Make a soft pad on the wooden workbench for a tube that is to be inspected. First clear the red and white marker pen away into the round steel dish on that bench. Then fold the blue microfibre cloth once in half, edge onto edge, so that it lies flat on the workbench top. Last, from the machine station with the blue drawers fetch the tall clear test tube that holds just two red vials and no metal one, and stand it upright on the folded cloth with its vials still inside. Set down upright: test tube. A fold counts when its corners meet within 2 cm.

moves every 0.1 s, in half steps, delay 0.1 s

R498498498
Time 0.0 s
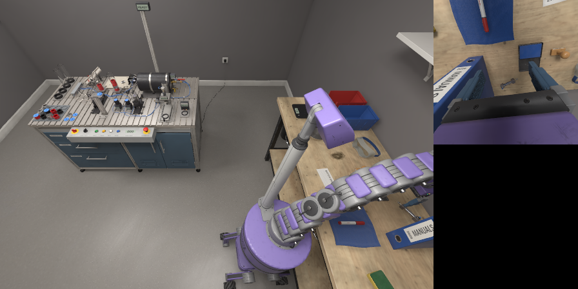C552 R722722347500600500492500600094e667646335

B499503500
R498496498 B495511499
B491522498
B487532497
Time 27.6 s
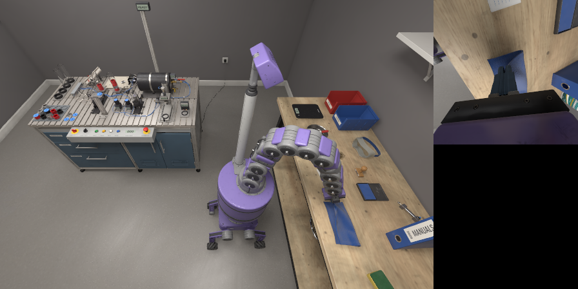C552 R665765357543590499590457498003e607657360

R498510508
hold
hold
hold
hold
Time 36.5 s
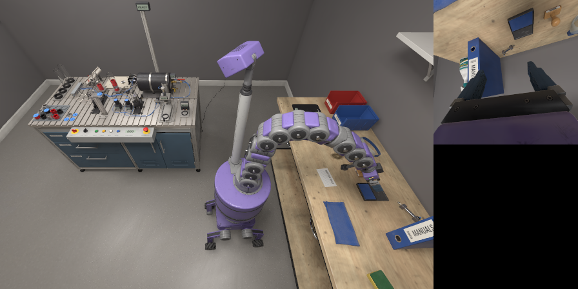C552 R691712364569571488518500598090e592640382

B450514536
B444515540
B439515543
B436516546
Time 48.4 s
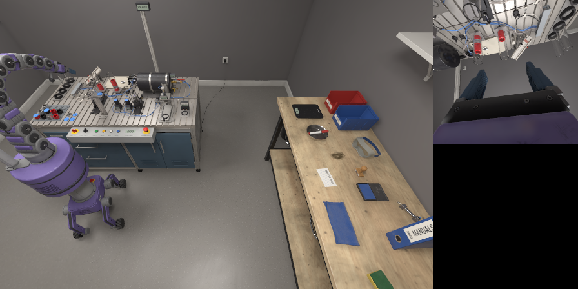C552 R219719592502571570400500502085e217646496

R503556585
R503552585
R501554582
R502550580
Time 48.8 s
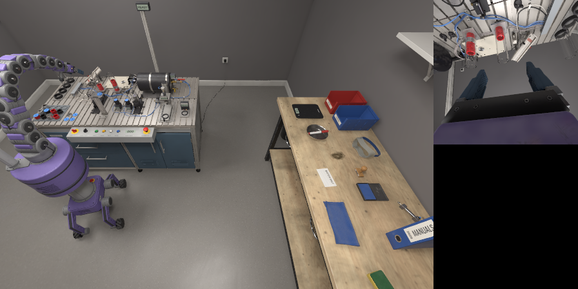C552 R219732611502572570400500502085e218657515

R502546572
R501532556
R501524536
R501506518
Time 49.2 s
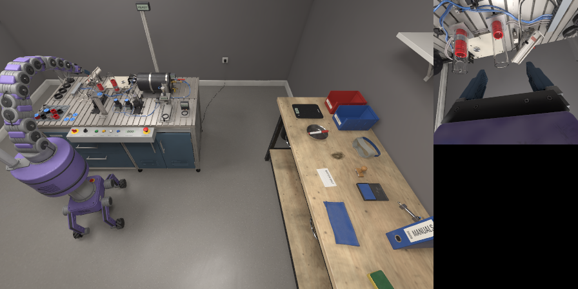C552 R220740624502571570400500502085e218667527

hold
hold
hold
R503512510
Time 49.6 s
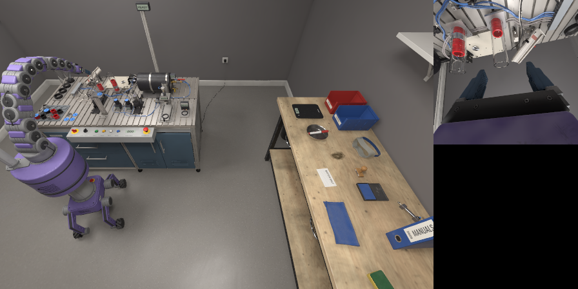C552 R220741625502571571400500502085e218667527

R508528525
R515548539502502500500
R516554547
R516554549502502500500
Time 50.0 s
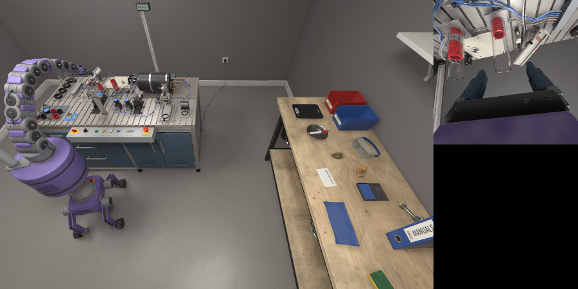C552 R223752635502571571400500503085e220677536

R512550547
R509544541
R505536539
R501530532
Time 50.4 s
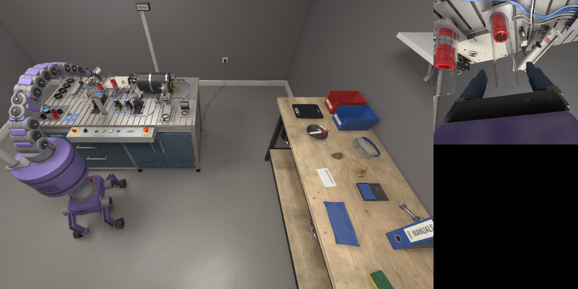C552 R225762644502571570400500504085e220690545

R500520528
R499510514
hold
hold
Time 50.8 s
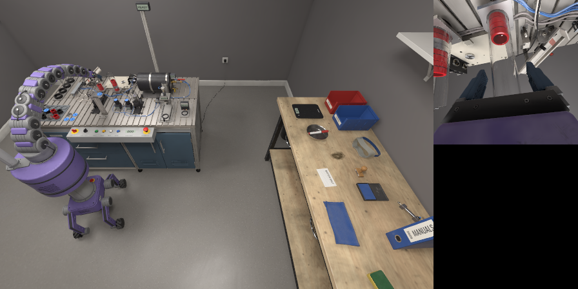C552 R225765647503571571400500504085e220695548

hold
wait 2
R498494500
hold
hold
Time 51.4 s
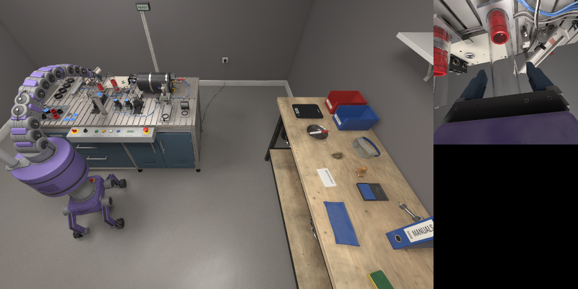C552 R224765647503570571400500504085e220695548

hold
R500496498500500500494
hold
R498496498500500500494
R498496498500500500494
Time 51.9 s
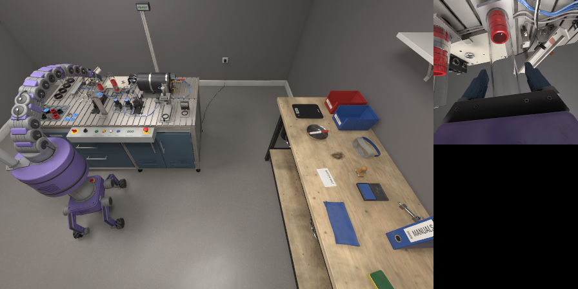C552 R224765647503571571400500504078e220695548

hold
R500496498500500500494
hold
R500496498502500500494
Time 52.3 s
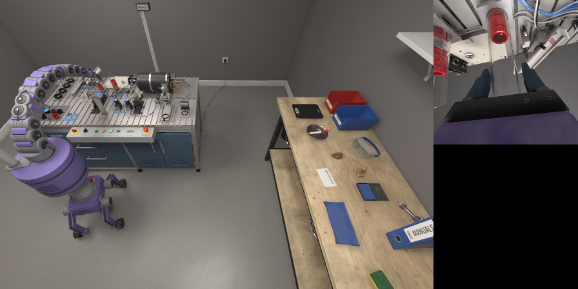C552 R224765647502571571400500504067e220695548

hold
R498496498500500500494
hold
R498496498500500500494
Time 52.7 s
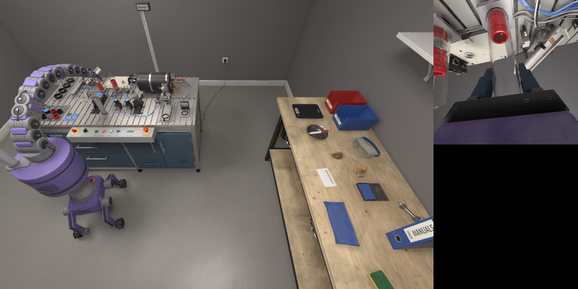C552 R224765647502570571400500504055e220695548

hold
hold
R500496498
R500496498500500500494
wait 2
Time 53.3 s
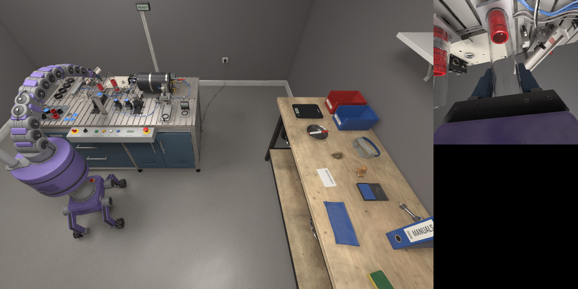C552 R224765647502571571400499504054e220695548

R500484498500502498500
R500468498
R498452496
R498442496
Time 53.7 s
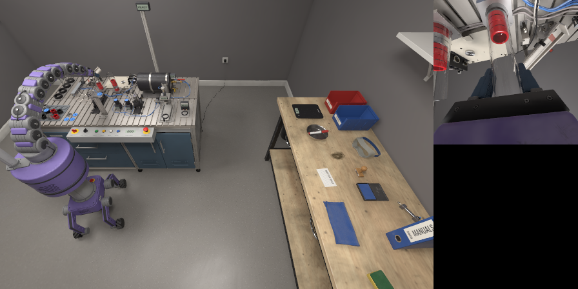C552 R225759647503570571400500505054e220691547

R500420498
R500400500
R498390498
R498386498
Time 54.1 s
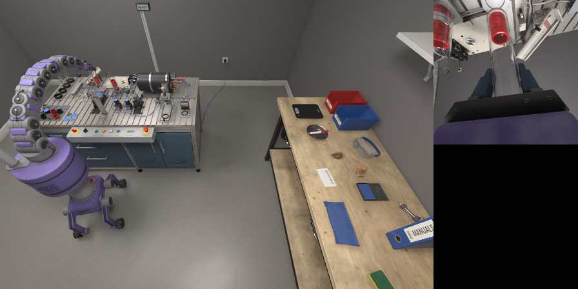C552 R225740647503571571400500505054e219682544

R498386496
R498390494
R496396478
R495402459
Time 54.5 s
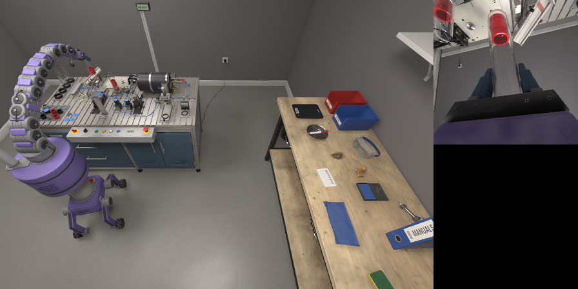C552 R224714644503570571400500505054e219672540

R493428435
R492452425
R491470411
R492480403498498500500
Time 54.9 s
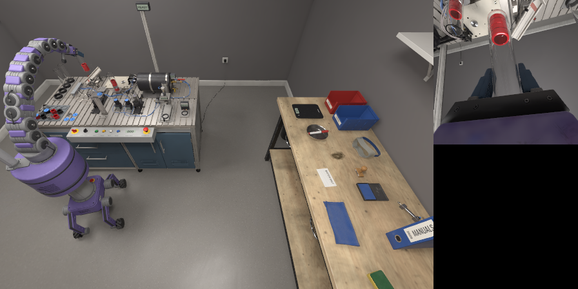C552 R223706630503570572400500505054e219656525

R490488395
R491488393
R489490391
R489490389
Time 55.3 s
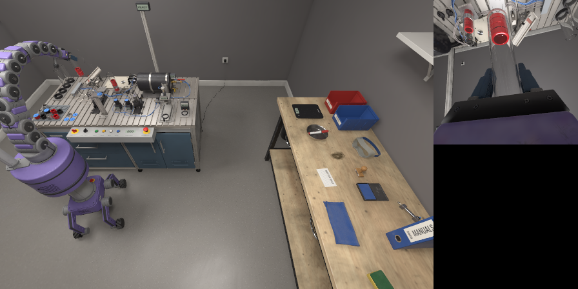C552 R221703607503569572400500504054e218644504

R489490391496498500500
R490490395
R491492409498498500500
R493494435
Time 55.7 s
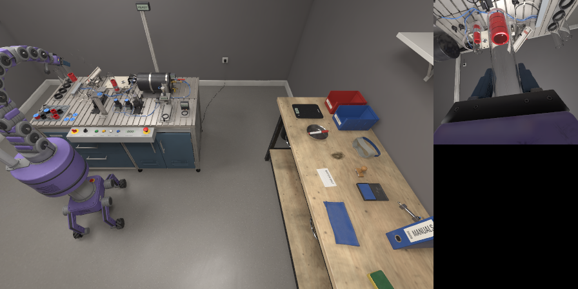C552 R219702584502570572400501503054e217638484

R495498459
R497498484
R500496494
hold
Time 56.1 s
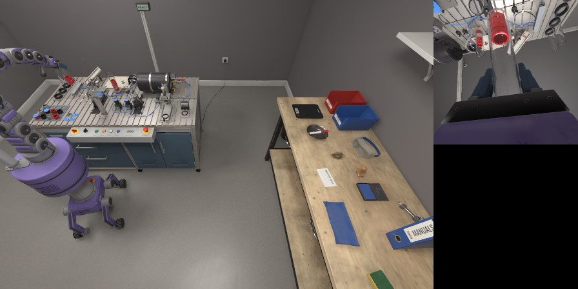C552 R218702581502570571400501502054e217636480

hold
hold
hold
R502498496
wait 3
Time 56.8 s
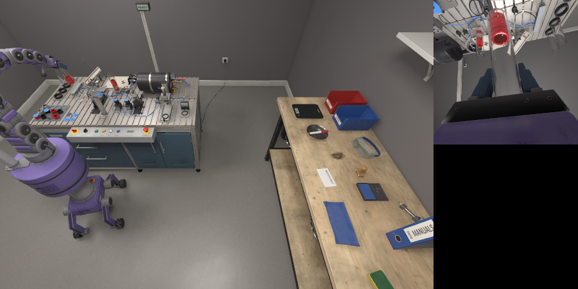C552 R218702581502570571400501502054e217637480

B500498499
B498493494
B494484486
B490474479
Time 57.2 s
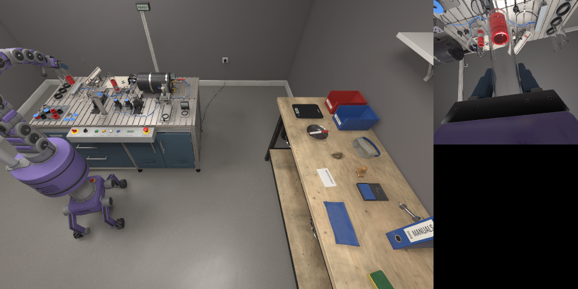C552 R223702580504570571400501505054e222637479

B487466472
B484459465
B481453459
B478447454
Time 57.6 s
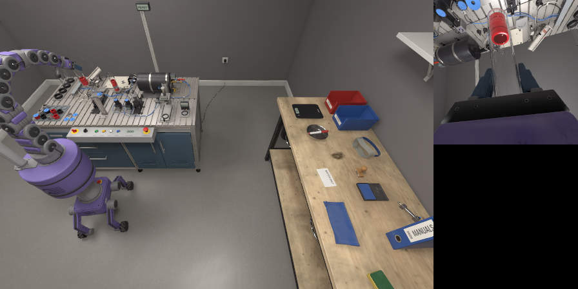C552 R258702576511570570401501515054e247637476

B476443450
B474439447
B473437445
B473436444
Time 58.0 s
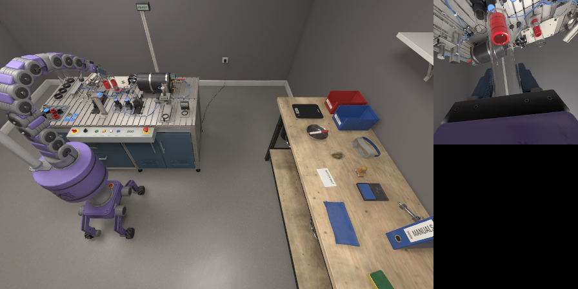C552 R316702560523570567405501532054e281637465

B474437445
B474439446
B475442449
B477445453
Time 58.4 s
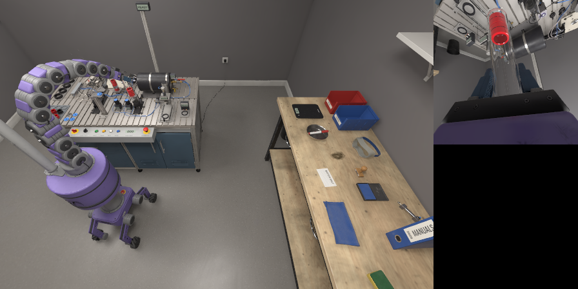C552 R358702540532570563411500545054e314637449

B480450457
B483456462
B485463468
B489472476
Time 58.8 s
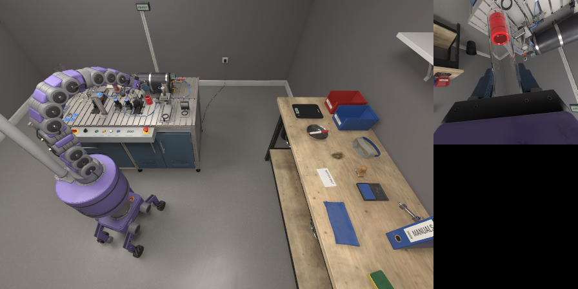C552 R392702519539570559416500555054e336636434

B492480483
B496489490
B499495495
B502493494
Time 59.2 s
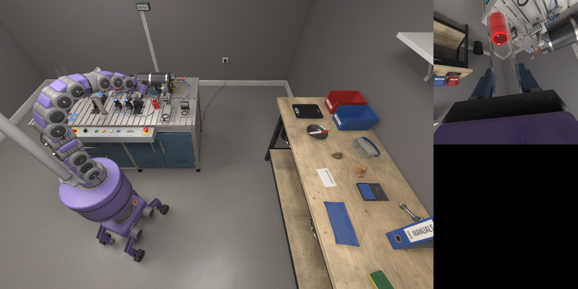C552 R400702512542570557419501558054e341636430

B504484488
B506473480
B508464472
B510456465
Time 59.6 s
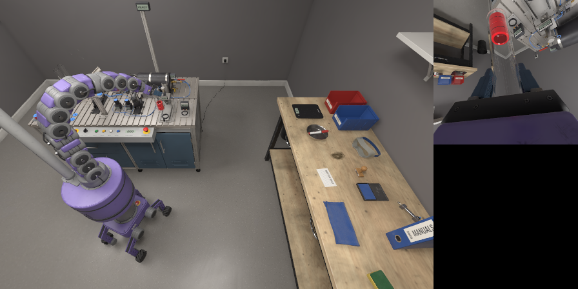C552 R416702506545570555422501563054e356637426

B511449459
B511444455
B512440451
B513437448
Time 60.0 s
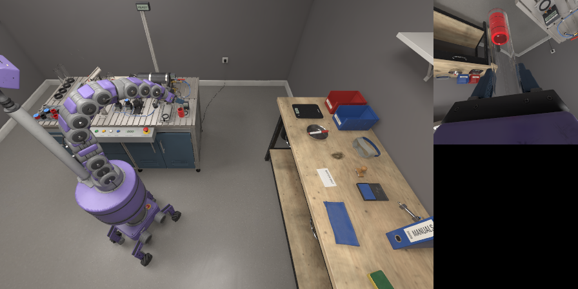C552 R457702486552570549431501572054e386637415

B513434445
B513432445
B513432445
B513434447
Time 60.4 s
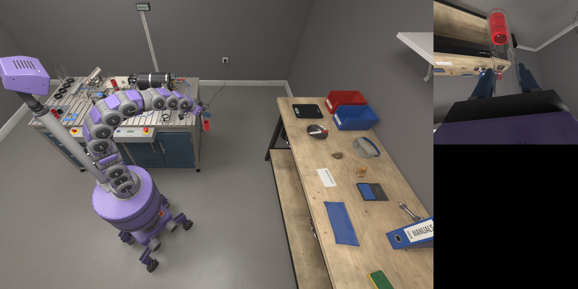C552 R501702455559570539444501583054e418637397

B513437449
B512441452
B511447456
B510454462
